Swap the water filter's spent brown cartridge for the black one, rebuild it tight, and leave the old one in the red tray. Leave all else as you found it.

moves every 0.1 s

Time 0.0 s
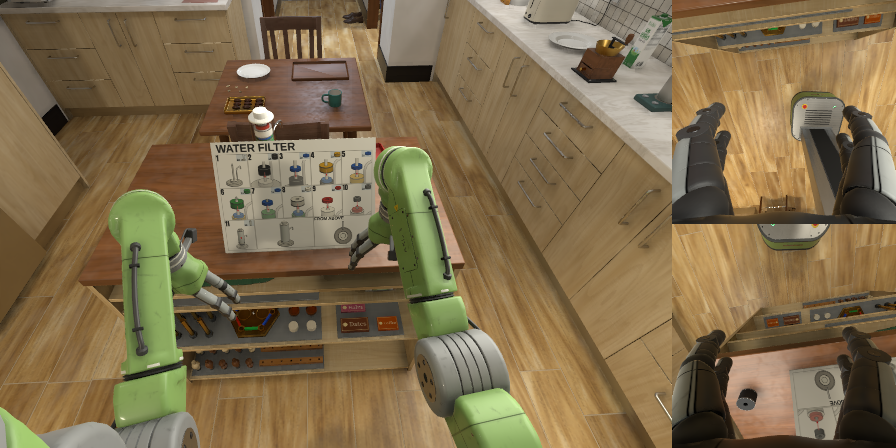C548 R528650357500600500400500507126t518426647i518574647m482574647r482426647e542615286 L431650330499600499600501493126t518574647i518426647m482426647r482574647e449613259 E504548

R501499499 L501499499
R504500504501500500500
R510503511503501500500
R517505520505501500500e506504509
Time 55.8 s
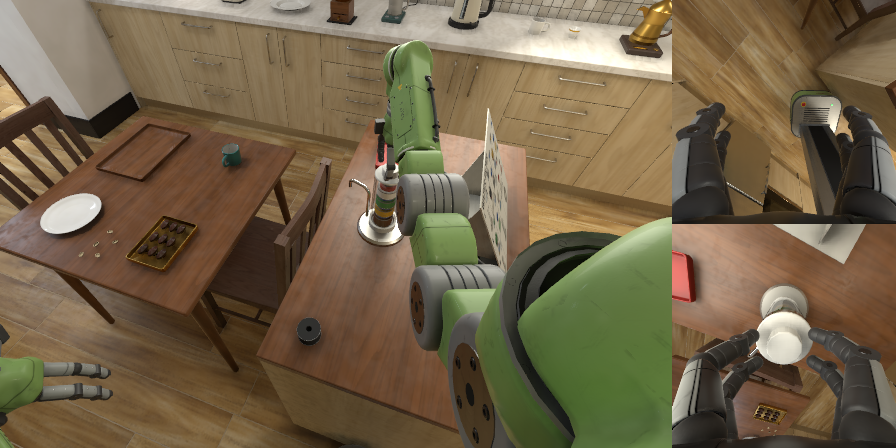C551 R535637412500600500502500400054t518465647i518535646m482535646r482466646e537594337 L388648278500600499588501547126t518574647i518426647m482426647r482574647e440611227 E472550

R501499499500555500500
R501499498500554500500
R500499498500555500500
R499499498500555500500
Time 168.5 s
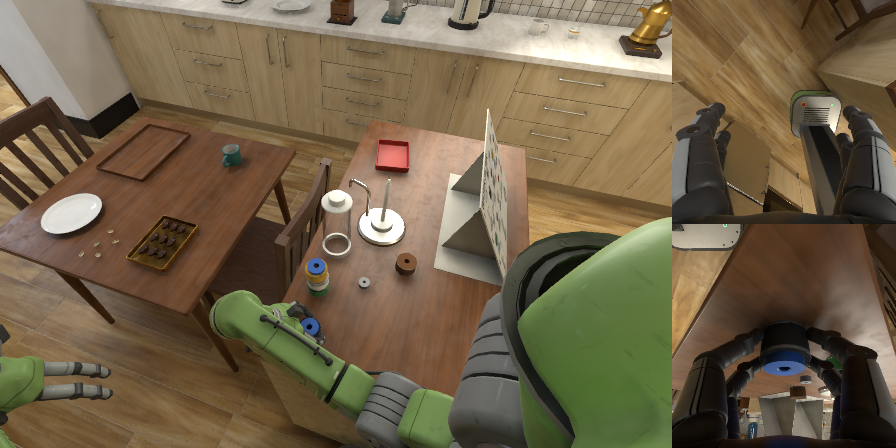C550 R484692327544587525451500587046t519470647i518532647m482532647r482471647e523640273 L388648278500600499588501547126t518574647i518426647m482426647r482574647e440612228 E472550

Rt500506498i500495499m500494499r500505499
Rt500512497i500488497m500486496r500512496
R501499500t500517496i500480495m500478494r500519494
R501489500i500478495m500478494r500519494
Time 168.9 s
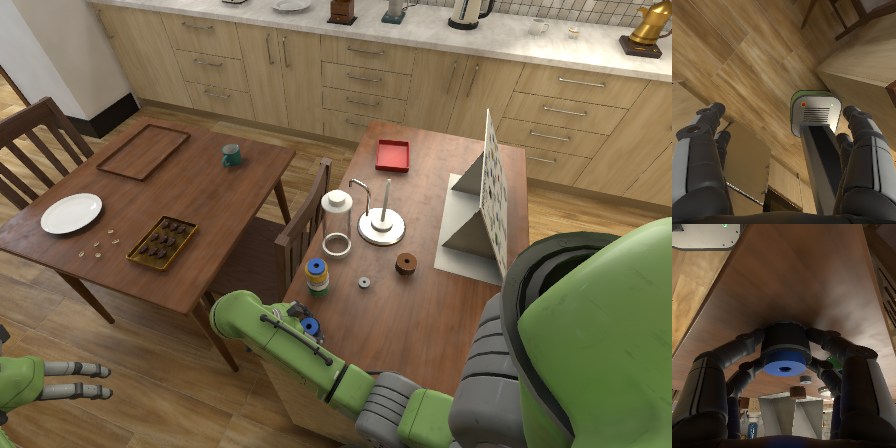C550 R484692327544587524451500587042t519472647i518531646m482530646r482474646e523640273 L388648278500600499588501547126t518574647i518426647m482426647r482574647e440611228 E472550

R501477501500499500500i500478494
R502466504500497500500
R505460508500494500500i500479494
R509457516500491500500
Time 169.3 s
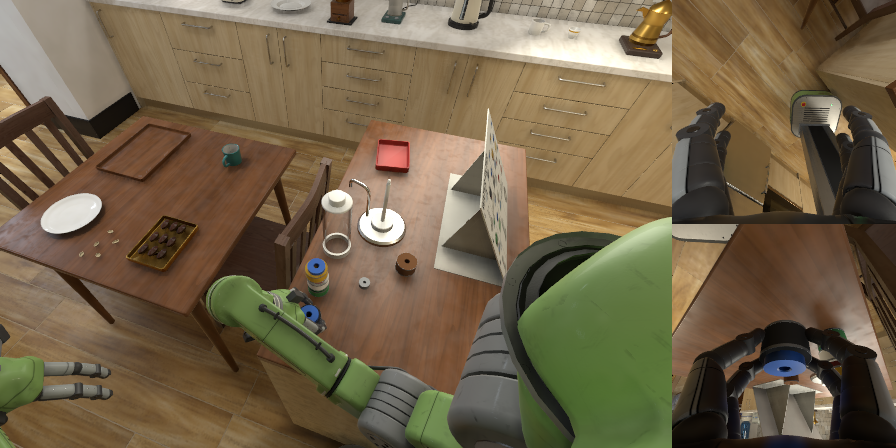C550 R485678330541587527445500584042t519472647i518531646m482530646r482474646e524635273 L388648278500600499588501547126t518574647i518426647m482426647r482574647e440611228 E472550

R513459522500489500500
R519461527500487500500e508484501 Le500501500
R523464529500486500500
R526465530500485500500
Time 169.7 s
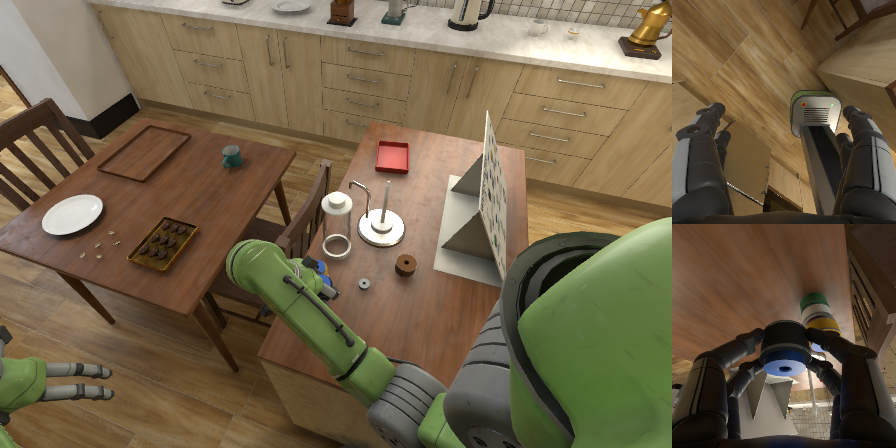C550 R493663342534588534430500571042t519472647i518531646m482530646r482474646e527631273 L388650278500600499588501547126t518574647i518426647m482426647r482574647e440613228 E472550

R528467529500484500500
R528467531500483500500
R527469532500483500500
R528473533500482500500
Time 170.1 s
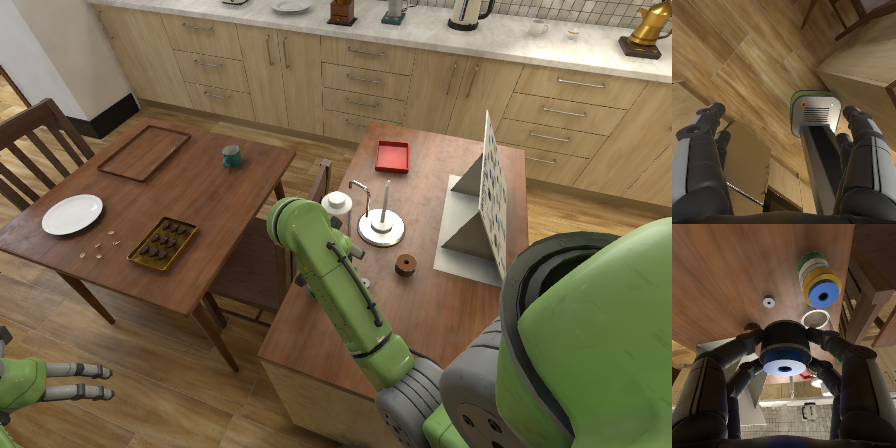C550 R504650356524588540414500552042t519472647i518531646m482529646r482474646e530629274 L388649278500600499588501547126t518574647i518426647m482426647r482574647e440613228 E472550

R530476535500482500500
R531479536501482500500
R530480537501482500500
R528484538500482500500
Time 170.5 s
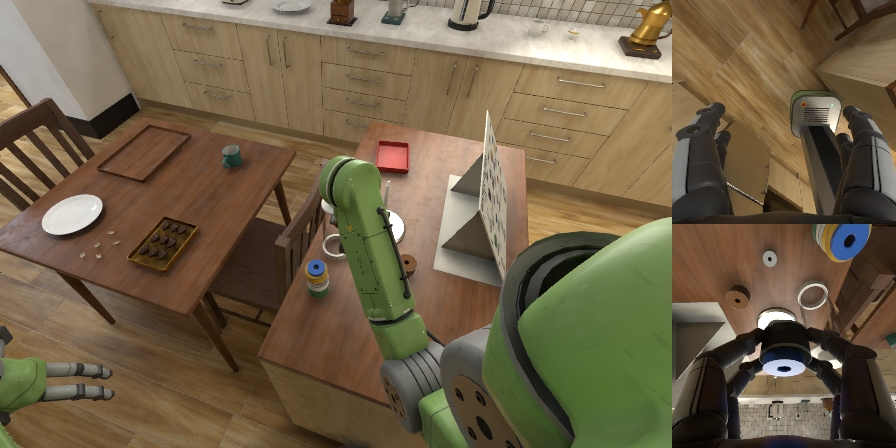C550 R516642371512588545404500527042t519472647i518531646m482529646r482474646e531627281 L388649278500600499588501547126t518574647i518426647m482426647r482574647e440613228 E472550

R526487540500482500500
R526491542500483500500
R525493543500484500500
R525497543500485500500
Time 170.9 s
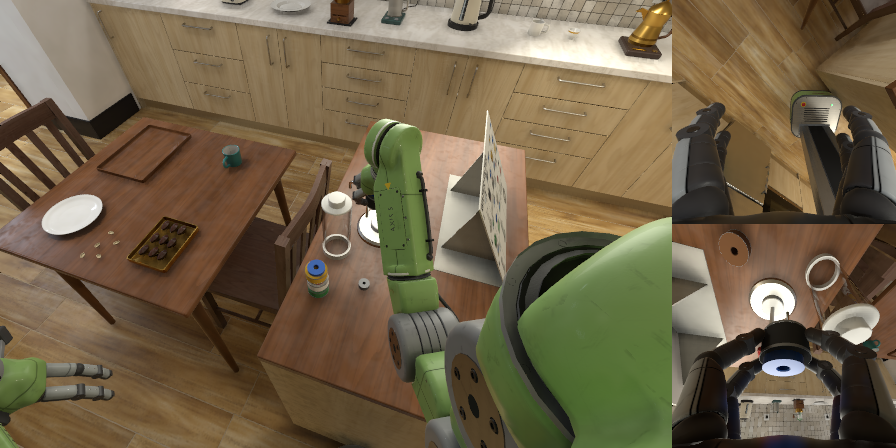C550 R526638390501589546400500503042t519472647i518530646m482529646r482474646e534623294 L388649278500600499588501547126t518574647i518426647m482426647r482574647e440613228 E472550

R524501542500487500500
R522504543501489500500
R518505541501490500500
R513505532501493500500
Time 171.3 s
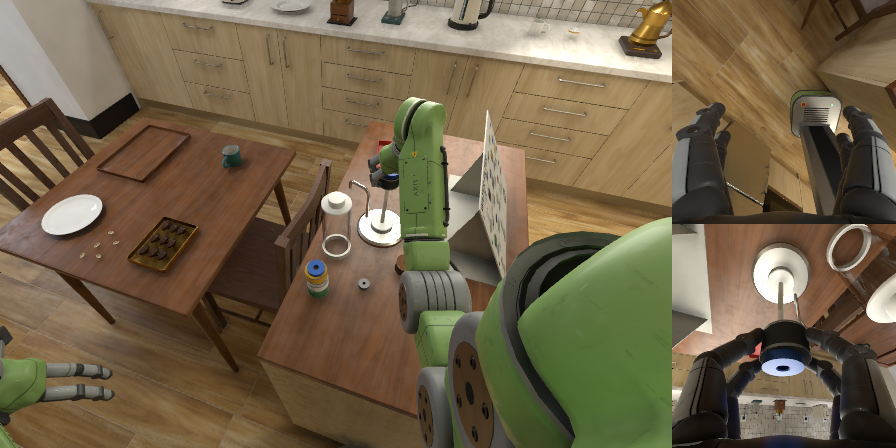C551 R535641407494589545401500486042t519472647i518530646m482529646r482474646e538618308 L388649278500600499588501547126t518574647i518426647m482426647r482574647e440613227 E472550

R508503521501496500500
R503502509
hold
R498499497500500500500
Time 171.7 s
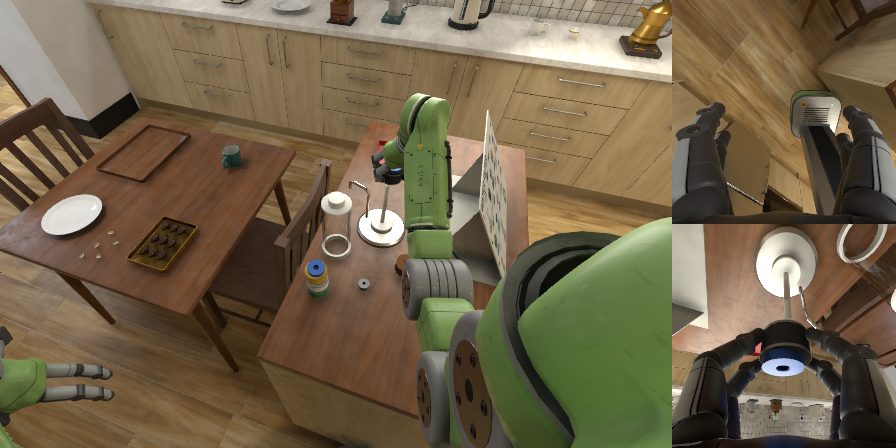C551 R536642412493589545401500484042t519472647i518530646m482529646r482474646e540617313 L388649278500600499588501547126t518574647i518426647m482426647r482574647e440613227 E472550

hold
hold
hold
hold
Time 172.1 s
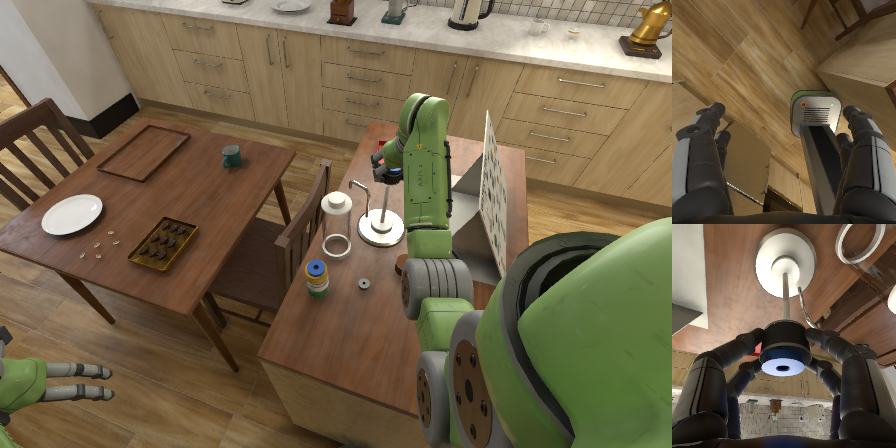C551 R536641411493589545401500484042t519472647i518530646m482529646r482474646e539617313 L388649278500600499588501547126t518574647i518426647m482426647r482574647e440613227 E472550

R499499499
hold
R499499498
hold
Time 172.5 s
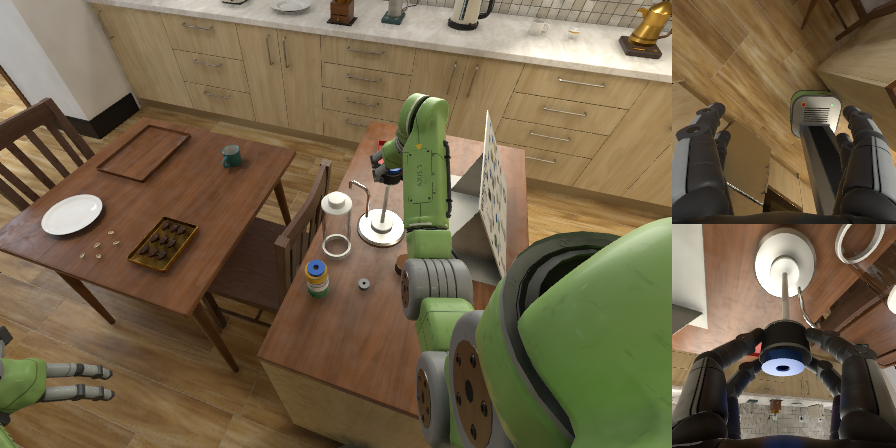C551 R536642411493589545401500484042t519472647i518530646m482529646r482474646e539617313 L388649278500600499588501547126t518574647i518426647m482426647r482574647e440613227 E472550

hold
hold
R499503498
R499508498
R499511497
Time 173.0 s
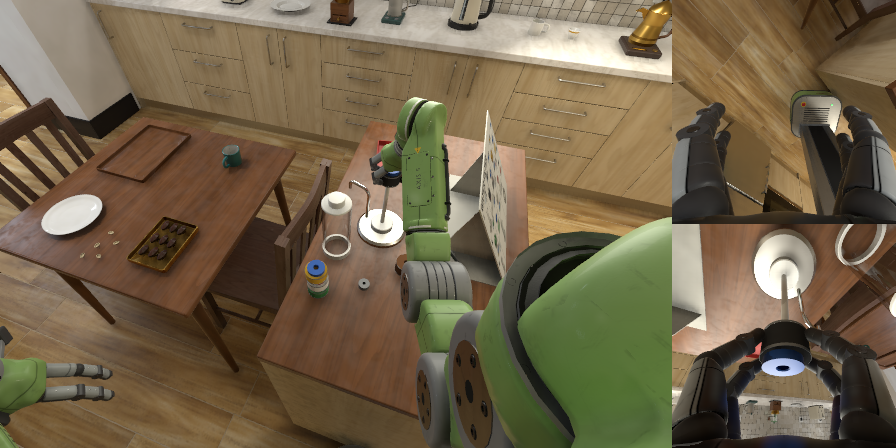C551 R536644411493589545401500484042t519472647i518530646m482529646r482474646e539618312 L388649278500600499588501547126t518574647i518426647m482426647r482574647e440613227 E472550

R500511498
R501510498
R501508498
R500506498
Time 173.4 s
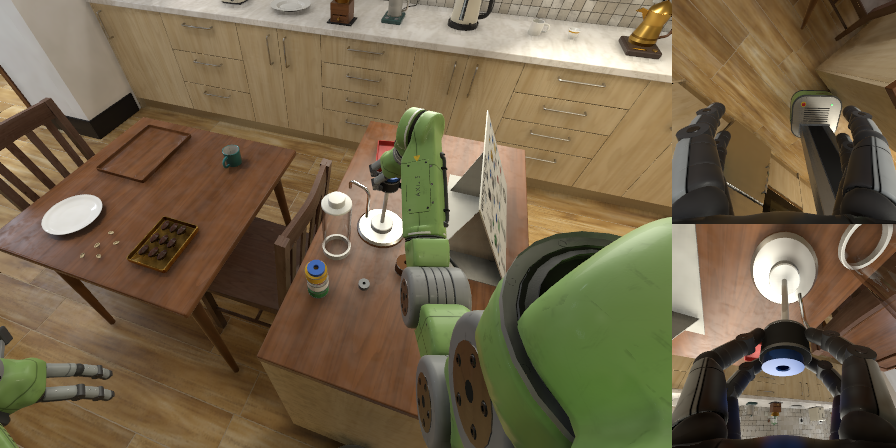C551 R536648411493589545401500484042t519472647i518530646m482529646r482474646e539620311 L388649278500600499588501547126t518574647i518426647m482426647r482574647e440613227 E472550

R499505497
R499504497
hold
R500500498
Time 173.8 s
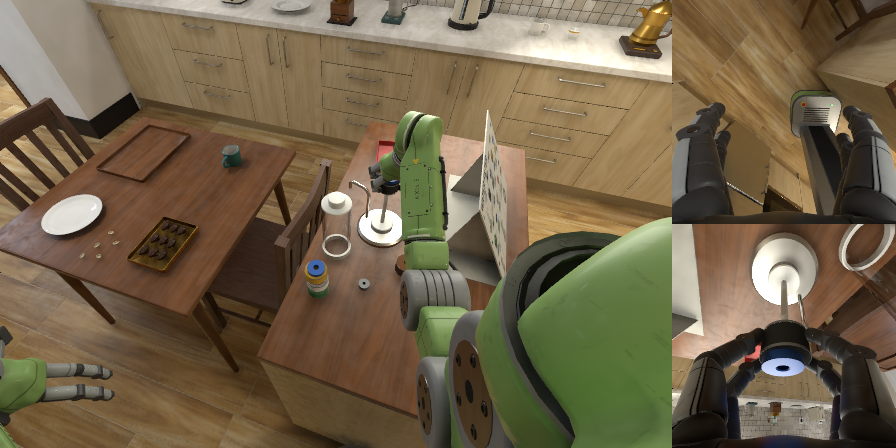C551 R535650411493589545401500484042t519472647i518530646m482529646r482474646e539621310 L388649278500600499588501547126t518574647i518426647m482426647r482574647e440613227 E472550

hold
hold
R500503497
R500507497
R499509498
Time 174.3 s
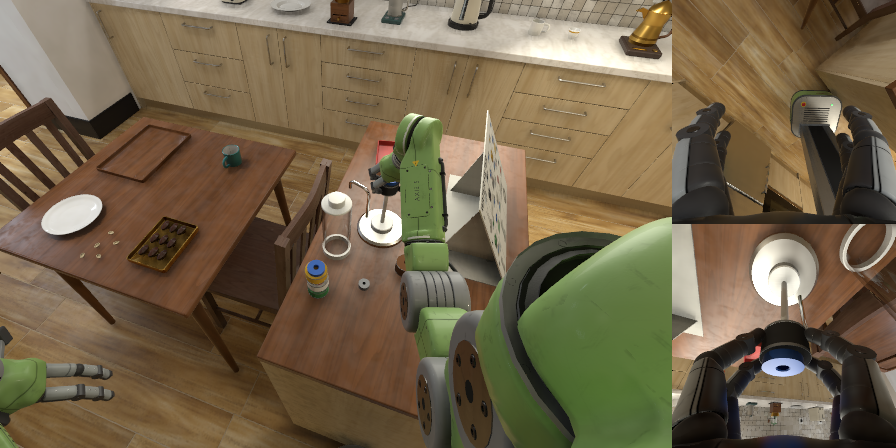C551 R536651411493589545401500484042t519472647i518530646m482529646r482474646e539621309 L388649278500600499588501547126t518574647i518426647m482426647r482574647e440613227 E472550

R499508498
R499504498
hold
hold
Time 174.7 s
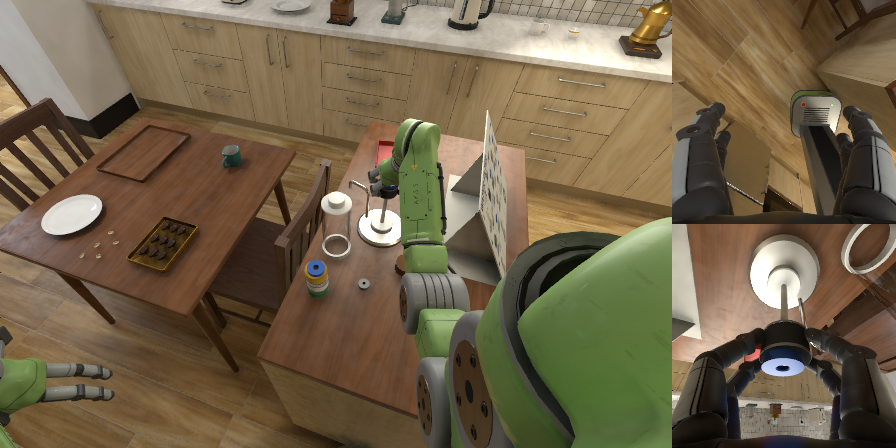C551 R535654411493589545401500484042t519472647i518530646m482529646r482474646e539622309 L388649278500600499588501547126t518574647i518426647m482426647r482574647e440613227 E472550

R499511498
R499524498
R499532498
R500535498t499515495i501479494m501480494r501518494
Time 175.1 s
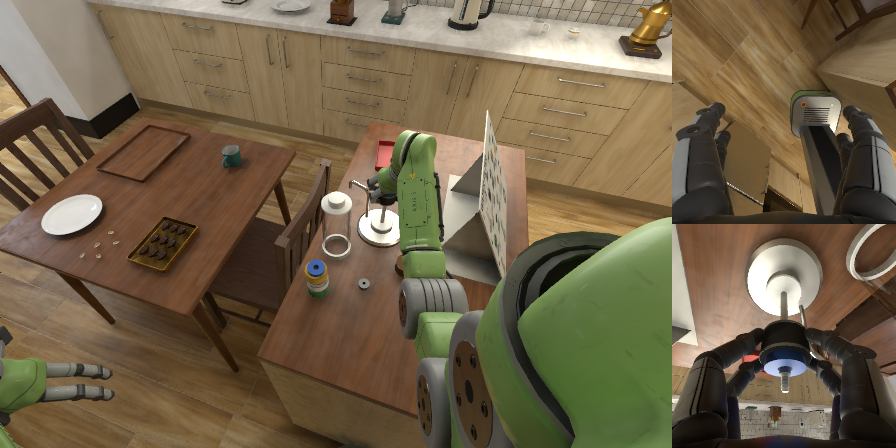C551 R535662411493589545401500484042t519472647i518530646m482529646r482474646e539625308 L388649278500600499588501547126t518574647i518426647m482426647r482574647e440613227 E472550

R501537498i501480494m501480494r501518494
R502537498i501479494m501480494r501518494
R501535498i501479494m501480494r501518494
R500531497i501479494m501480494r501518495
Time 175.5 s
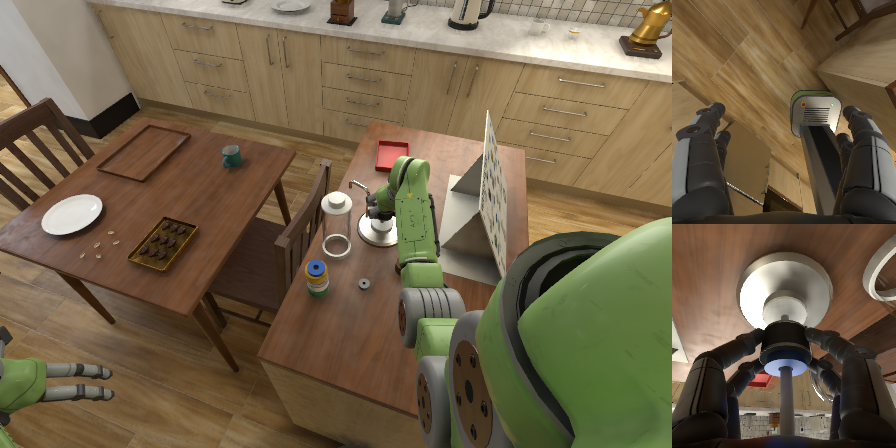C551 R536678411493589544401500484042t519473646i518530646m482529646r482474646e539629306 L388649278500600499588501547126t518574647i518426647m482426647r482574647e440613227 E472550

R500522498t499515496i501479494m501480494r501518495
R500514498i501479494m501480494r501518495
R500506498i501479494m501480495r501518495
Ri501479494m501480494r501518494
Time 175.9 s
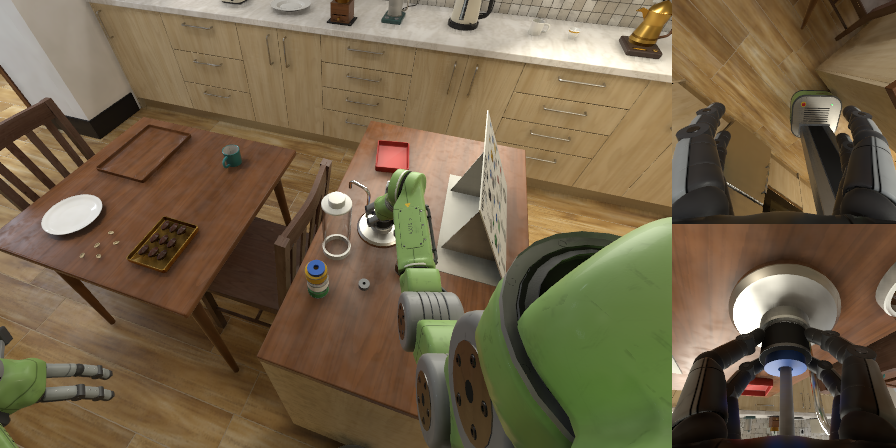C551 R536685411493589545401500484042t519472647i518530646m482529646r482474646e539631305 L388649278500600499588501547126t518574647i518426647m482426647r482574647e440613227 E472550

Ri501479494m501480494r501518494
Ri501479494m501480494r501518494
R500500498t500511497i501484496m501485496r501514496
Rt500504499i500495499m500495499r500505499
Rt500499500i500501500m500501500r500499500
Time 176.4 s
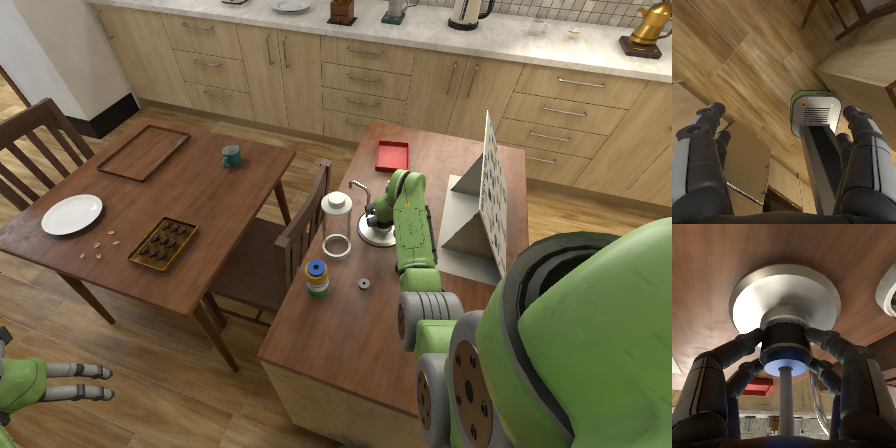C551 R535685411493589545401500484043t519472647i518531646m482530646r482473646e539631306 L388649278500600499588501547126t518574647i518426647m482426647r482574647e440613227 E472550

Rt500499500i500501500m500501500r500499500
Rt500498500i500501500m500501500r500498500
Rt500498500i500502500m500502500r500498500
Rt500494500i500506500m500505500r500493500
Rt500491500i500509500m500510500r500489500
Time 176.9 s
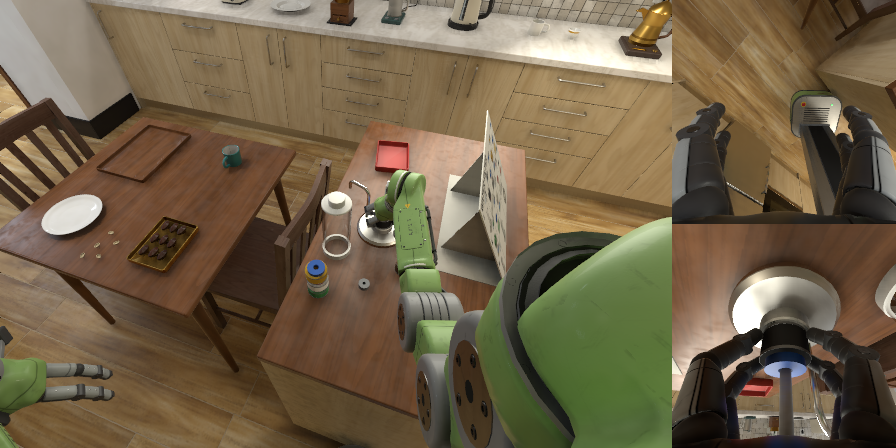C551 R535686411493589545401500484050t519468647i518534646m482533647r482469646e539631305 L388649278500600499588501547126t518574647i518426647m482426647r482574647e440613227 E472550

Ri500506500m500508500r500491500
Ri500502500m500503500r500495500
hold
hold
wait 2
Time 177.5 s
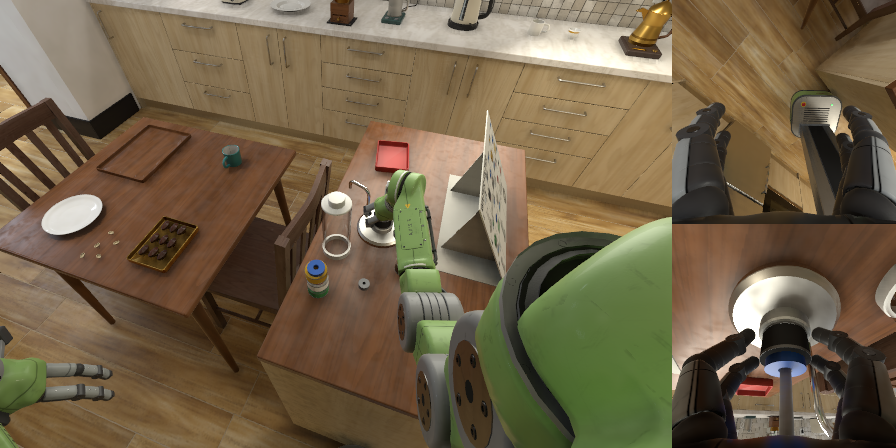C550 R535686411493589545401500484062t519461647i518539646m482540647r482461646e539631305 L388649278500600499588501547126t518574647i518426647m482426647r482574647e440613227 E472550

R501490495
R502480490
R502473485
R502471482
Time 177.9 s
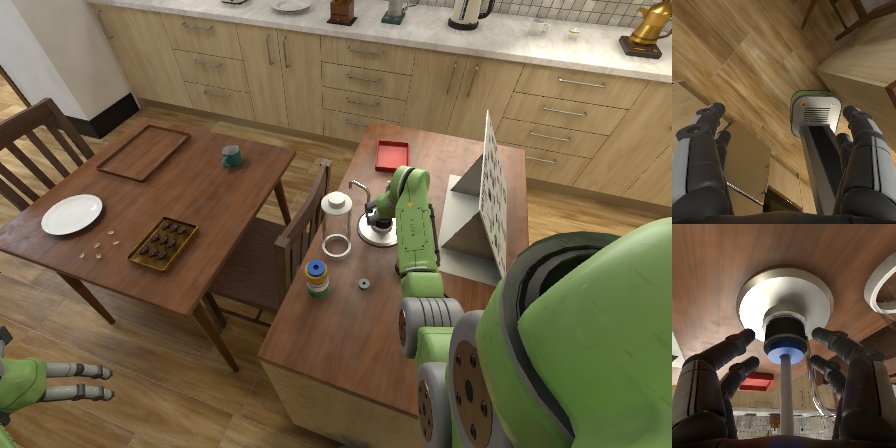C551 R536679407493589545401500484062t519461647i518539646m482540647r482461646e539631302 L388649278500600499588501547126t518574647i518426647m482426647r482574647e440613227 E472550

R501471483
R501473483498500500500
R500477479494500499500
R499482473490500498500
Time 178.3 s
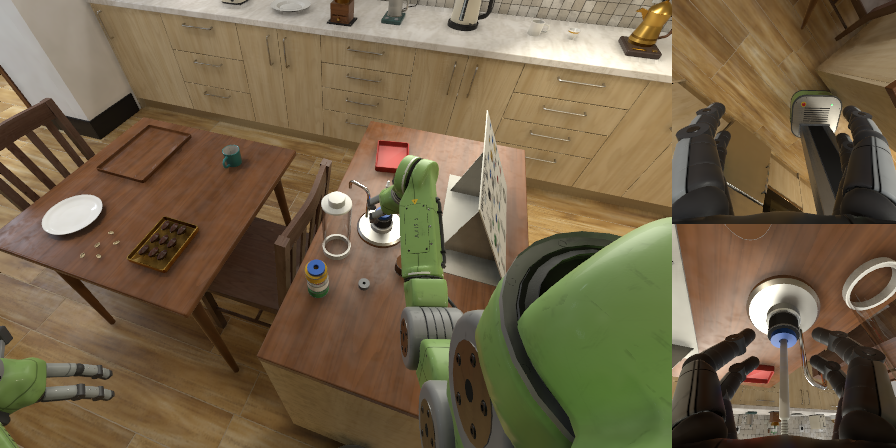C550 R536668400493590543401500484062t519461647i518539646m482540647r482461646e539630299 L388649278500600499588501547126t518574647i518426647m482426647r482574647e440613228 E472550

R494486464487500498500
R489489456486500498500
R481488455487501498500
R472486457489501499500
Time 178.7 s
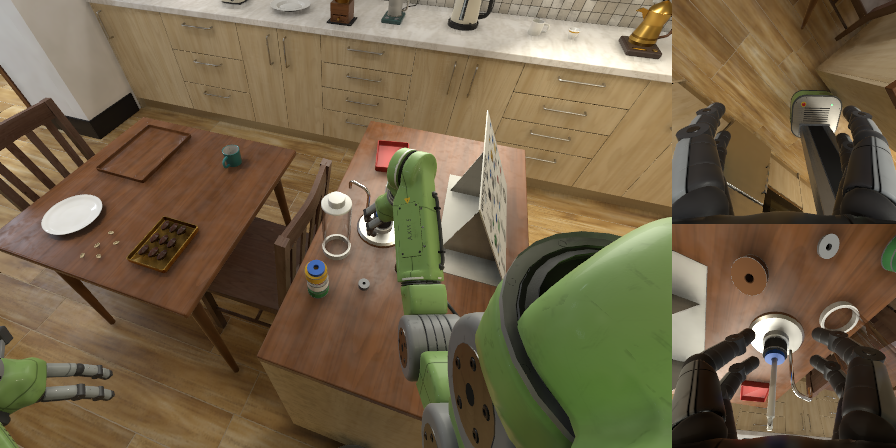C551 R532663383496596527401500485062t519461647i518539646m482539647r482461646e537628294 L388649278500600499588501547126t518574647i518426647m482426647r482574647e440613227 E472550

R464485463493501499500
R459486467
R454491470501500500500
R451496470505500501500
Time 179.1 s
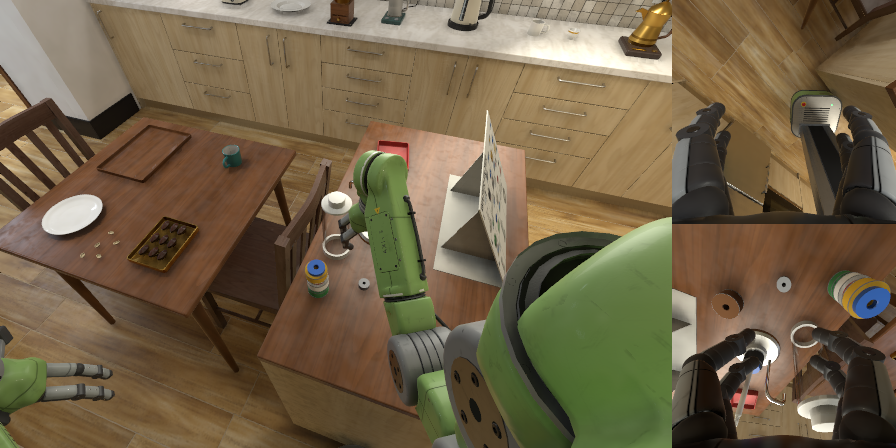C550 R515657369497597523401501486062t519461647i518539646m482539647r482461646e533627286 L388649278500600499588501547126t518574647i518426647m482426647r482574647e440613228 E472550

R452502470509501502500
R455507471512501503500
R462512471513500503500
R469514472513500502500
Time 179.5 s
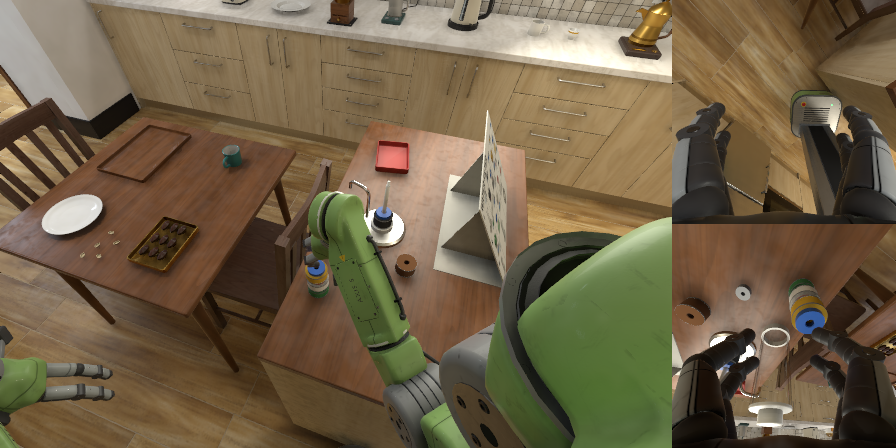C550 R497660358495592538401501487062t519461647i518539646m482539647r482461646e534634273 L388649278500600499588501547126t518574647i518426647m482426647r482574647e440613228 E472550

R478512478511500502500
R485508484508500502500
R493504491504499502500
R498501497502499501500
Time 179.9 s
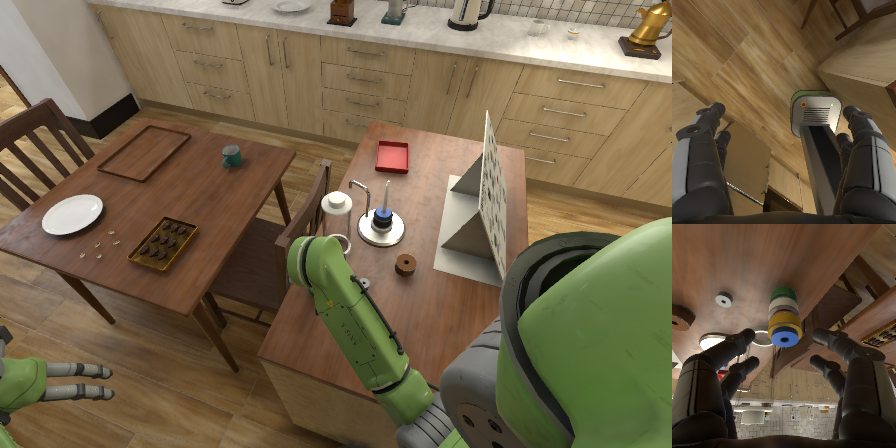C550 R489663351494587549401500487062t519461647i518539646m482539647r482461646e538638265 L388649278500600499588501547126t518574647i518426647m482426647r482574647e440613228 E472550

R501500499
hold
R501501499t500502500i500498500m500497500r500502500
R500508503t500505500i500493500m500493500r500507500
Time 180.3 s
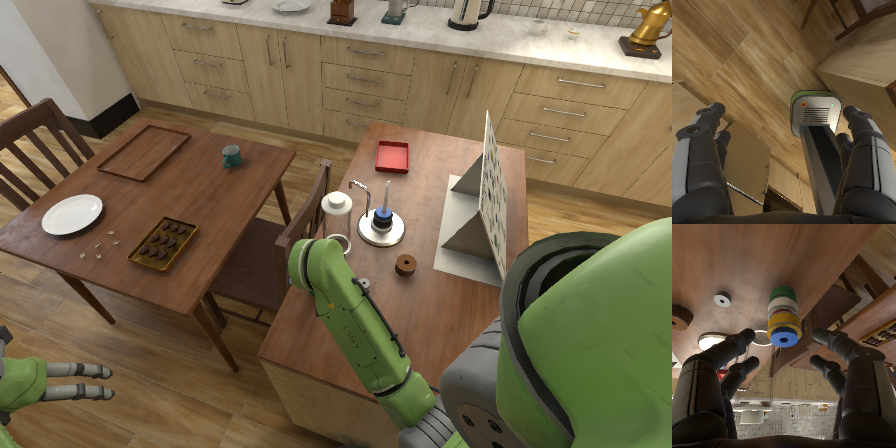C550 R489664351493586550401500487062t519461647i518539646m482539647r482461646e538638264 L388649278500600499588501547126t518574647i518426647m482426647r482574647e440613228 E472550

R499516508t500502500i500498500m500498500r500502500
R498521512
R498523513500500500500
R499519511
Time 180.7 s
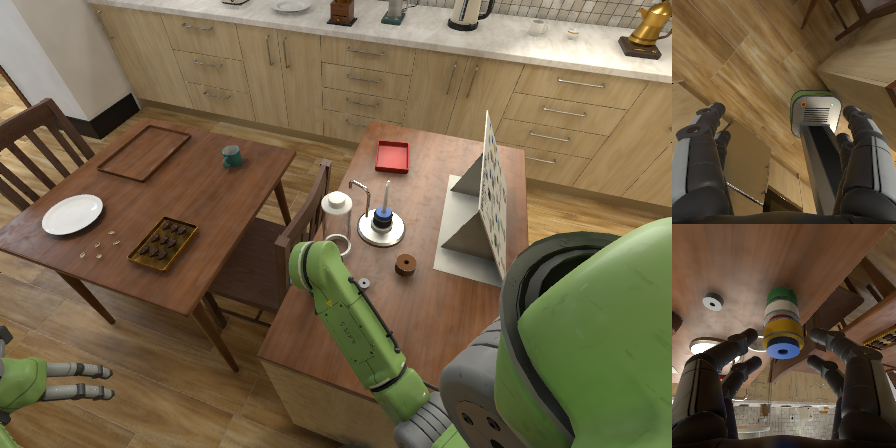C550 R488672356494587549401500487057t519463647i518536646m482536647r482464646e537640266 L388649278500600499588501547126t518574647i518426647m482426647r482574647e440613228 E472550

R500514508
R500510505
R500507504
R500504502
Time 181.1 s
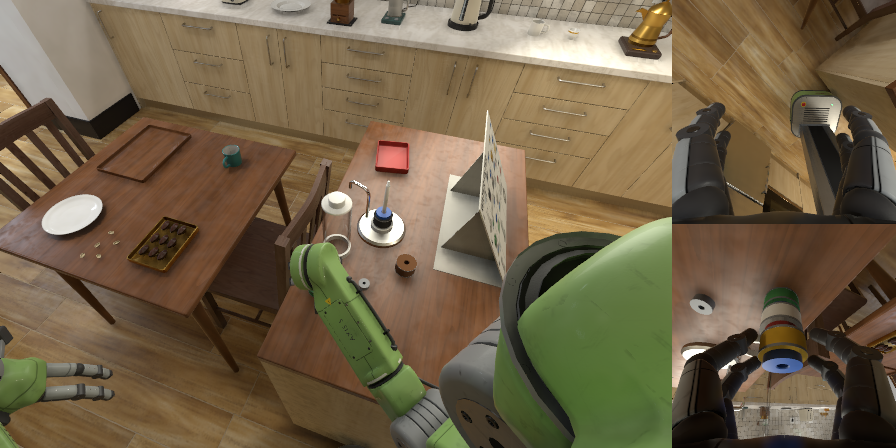C550 R488677359494587549401500487057t519463647i518537646m482537647r482464646e536641267 L388649278500600499588501547126t518574647i518426647m482426647r482574647e440613228 E472550

hold
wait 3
R501499499
hold
R502499499
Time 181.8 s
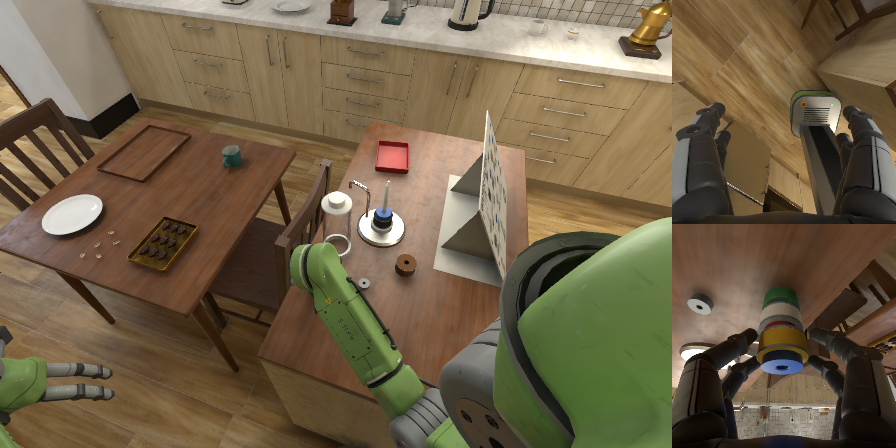C550 R488678359493587550401500487057t519463647i518537646m482537647r482464646e536641267 L388649278500600499588501547126t518574647i518426647m482426647r482574647e440613228 E472550

hold
hold
hold
Rt500505500i500495500m500495500r500505500
hold
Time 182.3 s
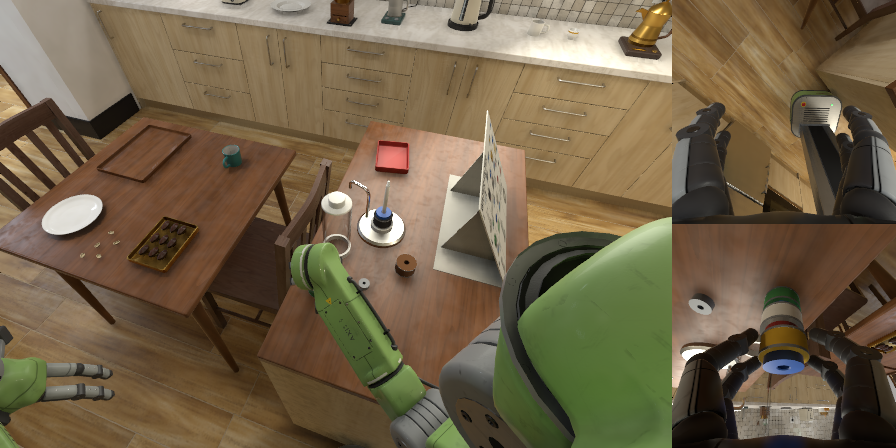C550 R488678359493587550401500487053t519466647i518535646m482535647r482465646e536641267 L388649278500600499588501547126t518574647i518426647m482426647r482574647e440613228 E472550

Rt500505500m500495500r500505500
Rt500505500i500495500m500495500r500505500
Rt500505500m500495500r500505500
Rt499500500i500500501m500495500r500505500
Rt500503499i500497499m500497499r500503499
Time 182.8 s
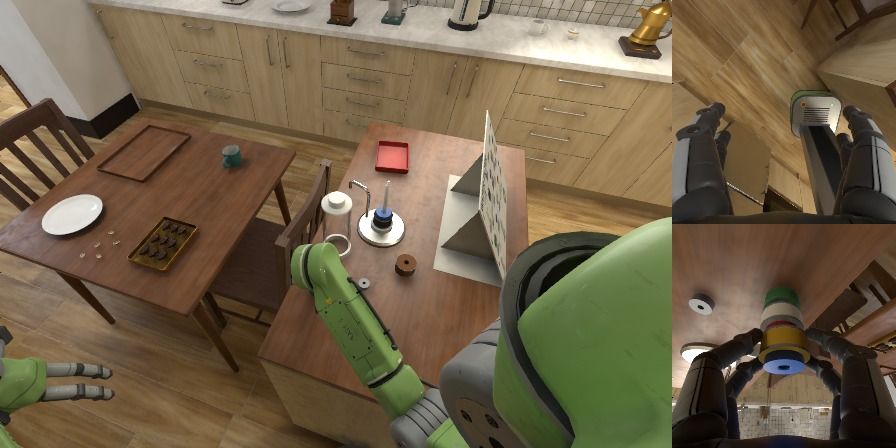C550 R488677359493587550401500487047t518469647i518532647m482530647r482470647e536641267 L388649278500600499588501547126t518574647i518426647m482426647r482574647e440613228 E472550

Rt500508497i500488497m500489497r500510497
Rt500514496i500480495m500482495r500518495
Rt500515496i500479494m500479494r500520494
Rr500519495
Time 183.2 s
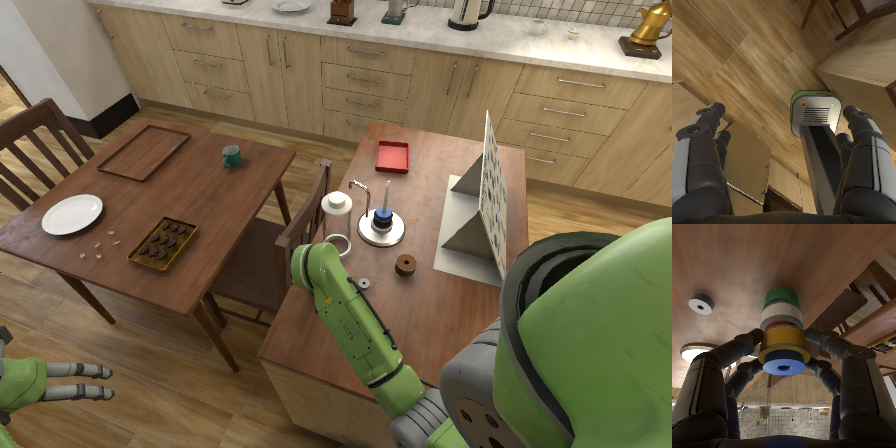C550 R488678359493587550401500487042t519471646i518530646m482528646r482472646e536641267 L388649278500600499588501547126t518574647i518426647m482426647r482574647e440613228 E472550

R501494499
R501485500
R501473501
R502461503
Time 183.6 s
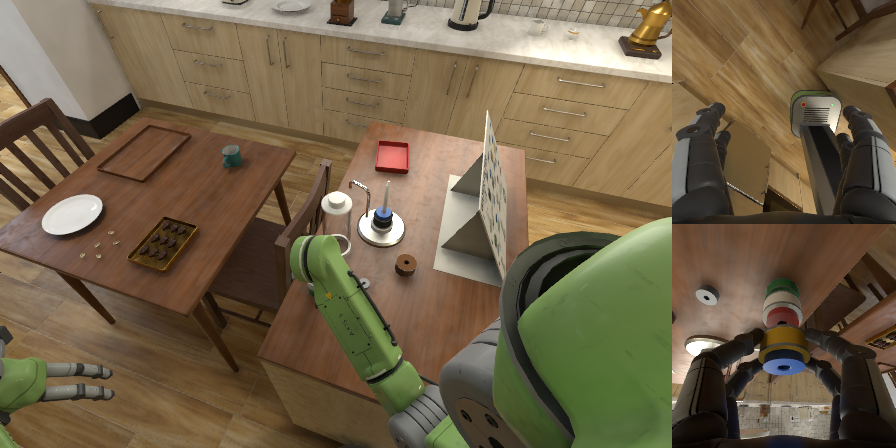C550 R488670359493587550401500487042t519472646i518530646m482528646r482472646e535640268 L388649278500600499588501547126t518574647i518426647m482426647r482574647e440613228 E472550

R504454506
R508451509499499500500
R512453512
R516455517499498499500
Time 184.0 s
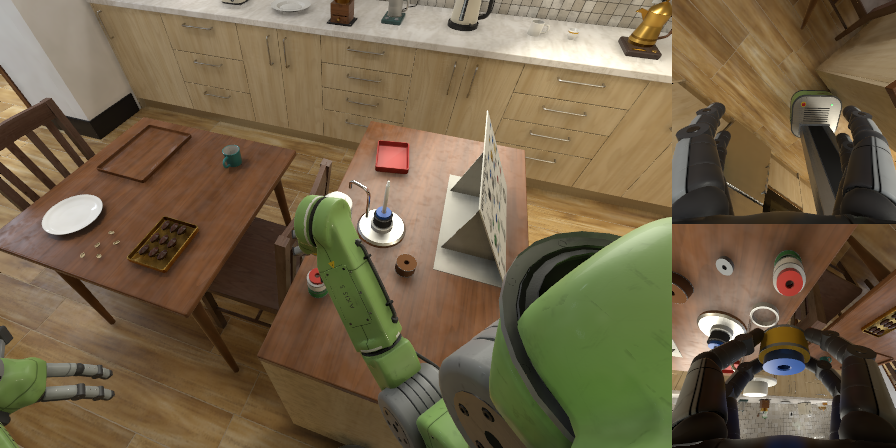C550 R492651364493587549401500485042t519472646i518530646m482528646r482472646e532635275 L388649278500600499588501547126t518574647i518426647m482426647r482574647e440613228 E472550

R520459521499498499500
R523463525
R527470528499499500500
R530476530499498500500
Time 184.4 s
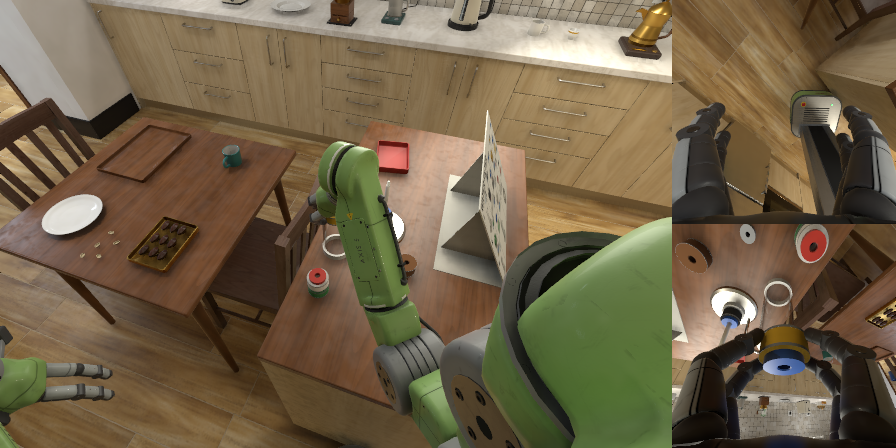C550 R502636375491588547402500483042t519472646i518530646m482528646r482472646e529628286 L388649278500600499588501547126t518574647i518426647m482426647r482574647e440613228 E472550

R532484531
R533491533500498499500
R533499533
R533504534500499500500
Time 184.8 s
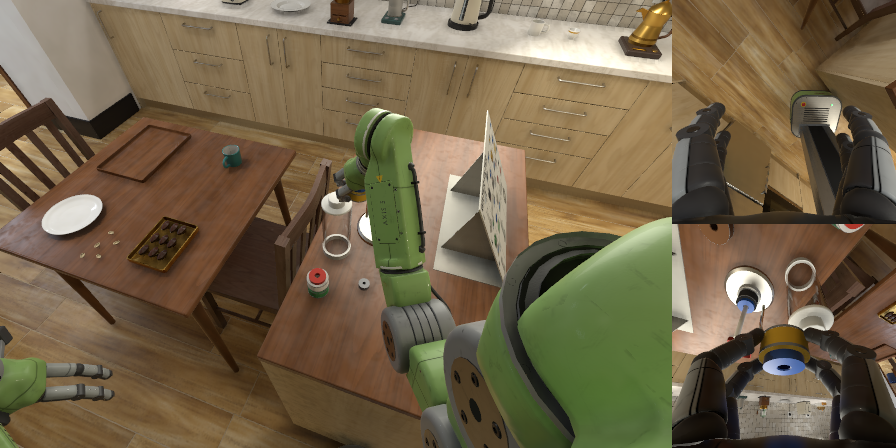C550 R515634389491588546402500480042t519472646i518530646m482528646r482472646e532623297 L388649278500600499588501547126t518574647i518426647m482426647r482574647e440613227 E472550

R533508533500499500500
R534510533500498500500
R533512532
R530513531500499499500
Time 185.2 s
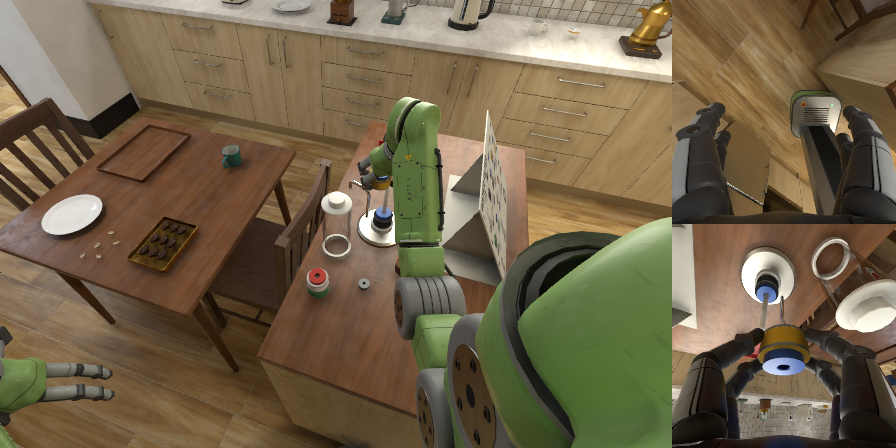C551 R529639403489589544403500478042t519472646i518530646m482528646r482472646e537621307 L388649278500600499588501547126t518574647i518426647m482426647r482574647e440613227 E472550

R523513526
R516511518
R509507510
R503502503
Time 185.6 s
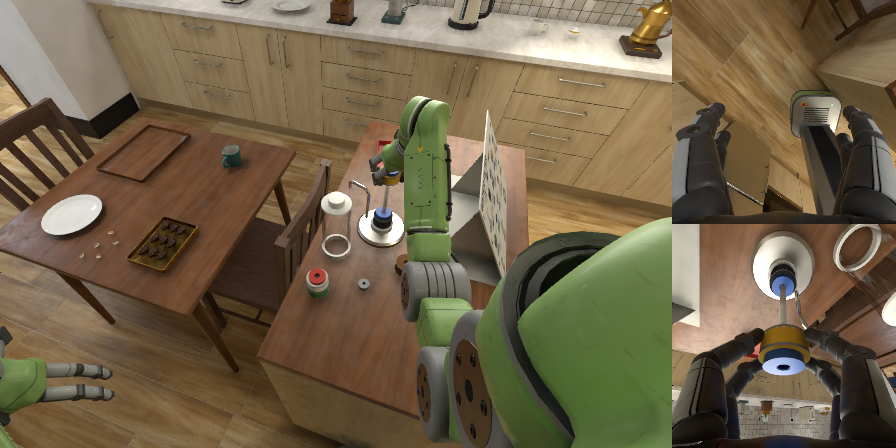C551 R535643411490589544403500477042t519472646i518530646m482528646r482472646e540619313 L388649278500600499588501547126t518574647i518426647m482426647r482574647e440613227 E472550

hold
hold
hold
hold
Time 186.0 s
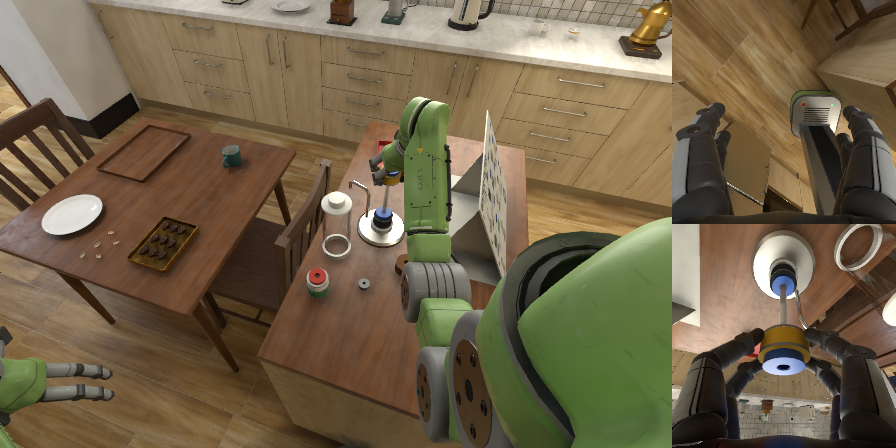C550 R535643411490589544403500477042t519472646i518530646m482528646r482472646e540620313 L388649278500600499588501547126t518574647i518426647m482426647r482574647e440613227 E472550

R499500498
hold
R499499498
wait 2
R501503499
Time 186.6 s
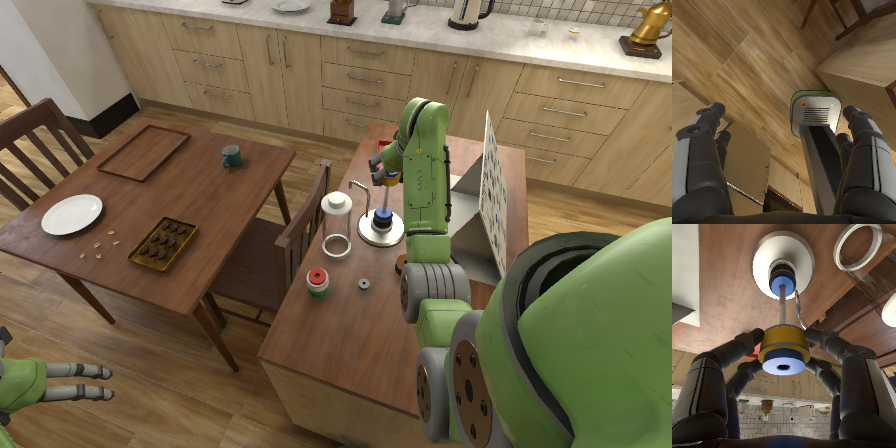C551 R535643411490589545403500477042t519472646i518530646m482528646r482472646e540620313 L388649278500600499588501547126t518574647i518426647m482426647r482574647e440613227 E472550

R502507500
R502510500
R501510500
R500510499
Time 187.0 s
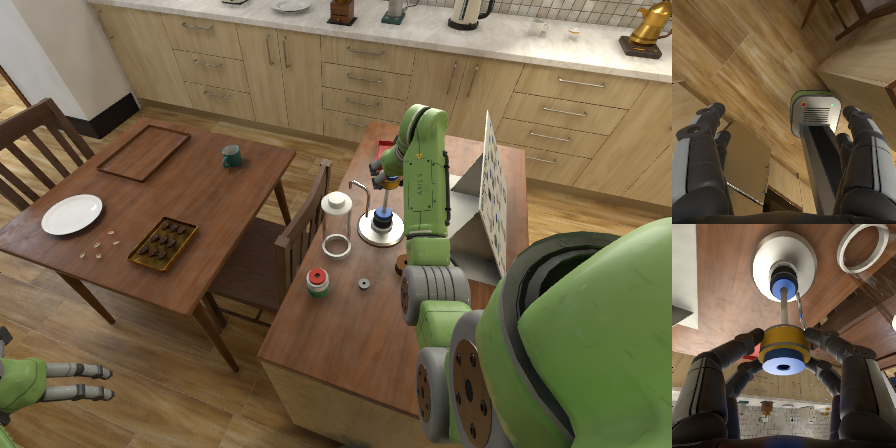C551 R535647411490589544403500477042t519472646i518530646m482528646r482472646e540621312 L388649278500600499588501547126t518574647i518426647m482426647r482574647e440613227 E472550

R500509498
R499508498
R499506498
hold
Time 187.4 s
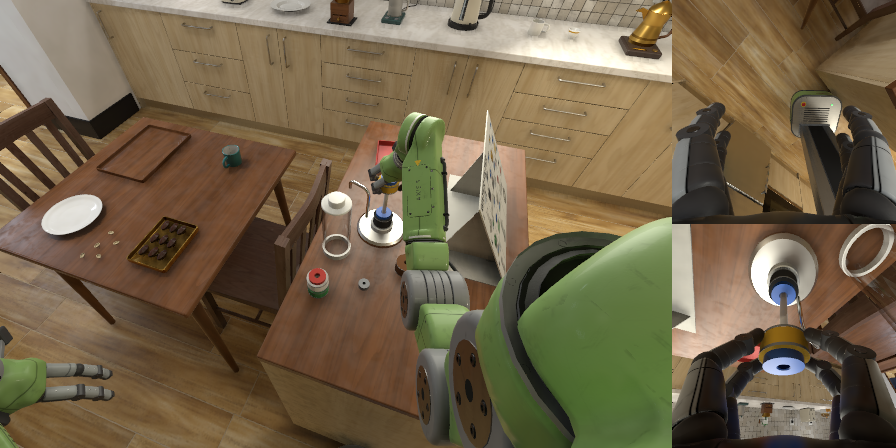C551 R535651411490589544403500477041t519472646i518530646m482528646r482472646e540623311 L388649278500600499588501547126t518574647i518426647m482426647r482574647e440613227 E472550

R500500499
hold
hold
R501506498
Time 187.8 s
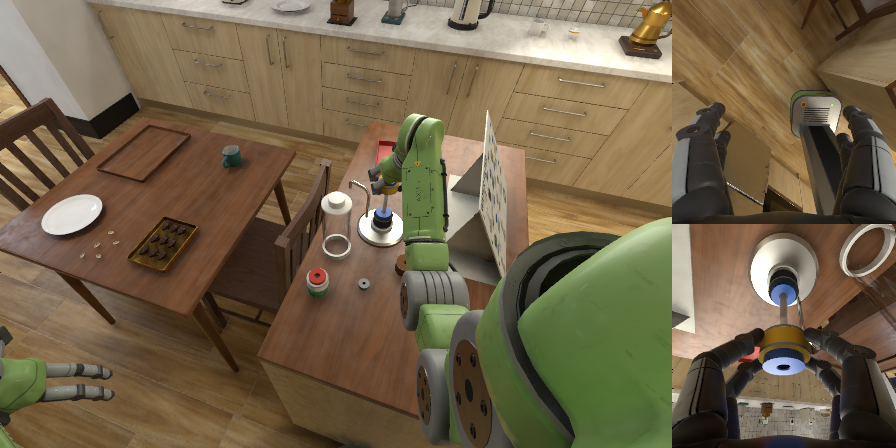C551 R535652411490589545403500477041t519472646i518529646m482528646r482472646e540623311 L388649278500600499588501547126t518574647i518426647m482426647r482574647e440613227 E472550

R501514499
R501523500
R500528500
R501532499
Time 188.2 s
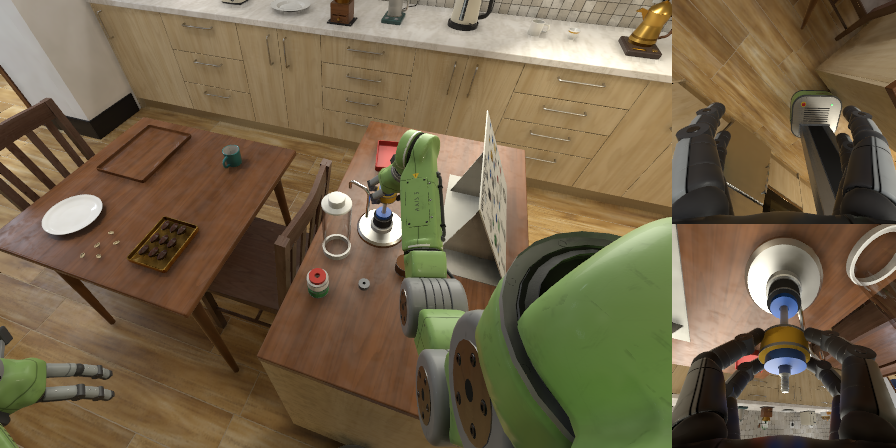C550 R535663412490589544403500477041t519472646i518530646m482528646r482472646e540626310 L388649278500600499588501547126t518574647i518426647m482426647r482574647e440613227 E472550

R501532498
R500528498
R500524498
R500517498
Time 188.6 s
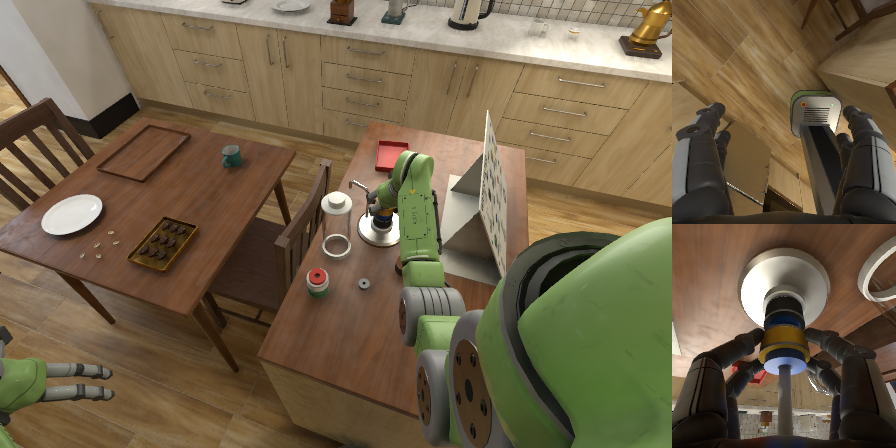C551 R535674411490589544403500477041t519472646i518529646m482528646r482472646e540630307 L388649278500600499588501547126t518574647i518426647m482426647r482574647e440613227 E472550

R501510498
R500504499
hold
hold
